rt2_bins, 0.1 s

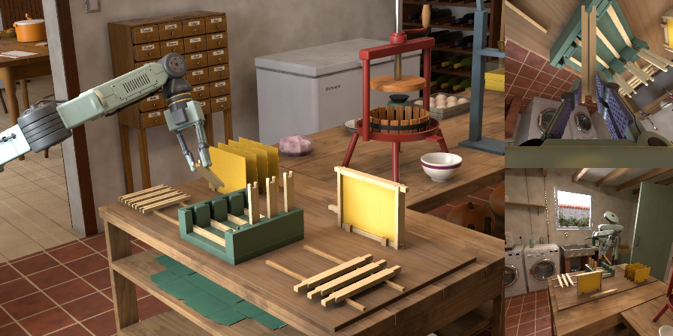R 802 -148 1032, 20 -40 -89, 90 -29 33, 23. Base. Camera 645 -1891 1583, 16 94 -31, 98 -18 -5

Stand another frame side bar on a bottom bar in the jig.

0 136 112 135 113 133 139 255 128 128 128
